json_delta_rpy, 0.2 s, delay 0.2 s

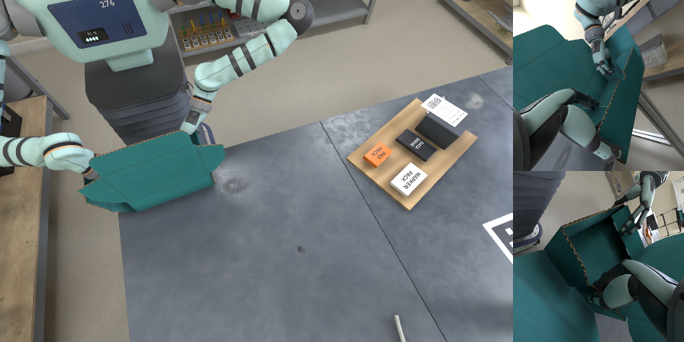R 456 -79 800, 26 -18 -95, -3 98 -19, 0, tips 13 32 104, 18 42 105, 5 42 104. L 367 112 812, 16 -23 -96, -76 60 -27, 78, tips 13 4 103, 18 -86 105, 3 -88 105. Base. Camera 867 176 1483, -46 14 -88, 31 95 -2

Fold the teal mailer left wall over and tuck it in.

{"left": {"position": {"x": -0.5, "y": 2.8, "z": -0.9}, "rotation": {"roll": 0.6, "pitch": 0.4, "yaw": -3.1}, "grip": 0.95}}
